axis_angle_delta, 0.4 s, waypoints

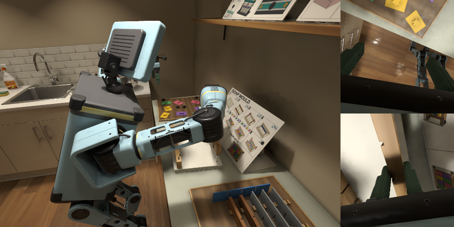R 553 -42 130, -1 0 -100, 97 -24 -1, 24. L 397 447 280, 0 0 -100, 0 -100 0, 110. Base. Camera 117 -729 674, 26 83 -49, 94 -33 -4

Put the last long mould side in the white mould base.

right position: 0.0 0.0 -0.9; gripper: 0.0
left position: 0.0 0.0 0.0
